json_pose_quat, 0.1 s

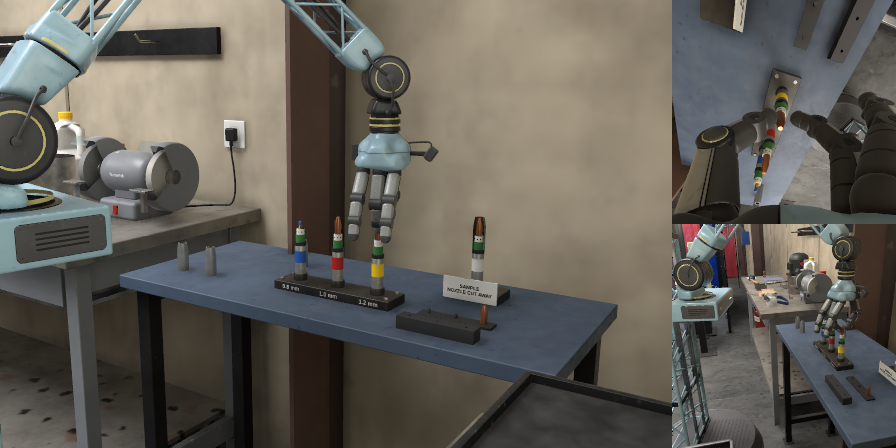R 673 -247 168, 0 -1 -100, -89 -46 0, 16, tips 0 -21 175, 30 99 174, 0 18 175, -30 98 174. Camera -339 -1160 449, 68 70 -20, 72 -69 0
{"arm": {"position": [0.673, -0.247, 0.168], "rotation": [0.003, 0.853, -0.522, 0.002], "gripper": 0.016, "thumb": [0.000, -0.021, 0.175], "index": [0.030, 0.099, 0.174], "middle": [0.000, 0.018, 0.175], "ring": [-0.030, 0.098, 0.174]}}

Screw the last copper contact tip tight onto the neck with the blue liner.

{"arm": {"position": [0.681, -0.287, 0.159], "rotation": [0.003, 0.859, -0.512, 0.002], "gripper": 0.022, "thumb": [0.000, -0.024, 0.176], "index": [0.030, 0.114, 0.165], "middle": [0.000, 0.021, 0.177], "ring": [-0.030, 0.114, 0.164]}}
